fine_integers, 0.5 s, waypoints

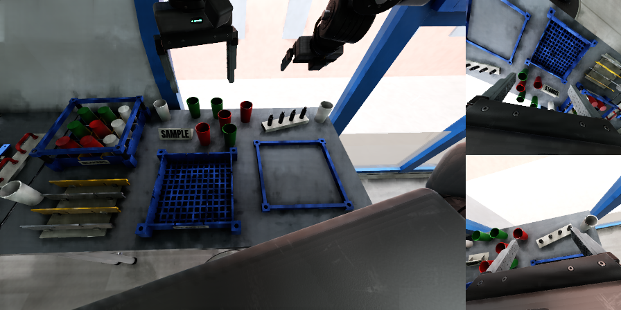R 578 -388 1165, 62 -16 -77, -25 -97 0, 105. L 452 -62 1250, 0 0 -100, -1 100 0, 105. Base. Head -17 54. Camera 120 -23 1450, 56 -17 -81, -29 -96 0
57819,-38772,116520,28539,-3709,10288,10475,45178,-6233,124990,169,-31406,-41,10475,0,0,0,-2987,9487

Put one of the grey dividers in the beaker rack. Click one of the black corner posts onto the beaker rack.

60648,-37233,107688,28990,-3792,9051,3797,43825,3711,119655,4384,-31123,-40,2931,-1,-1,-3,-2993,9486
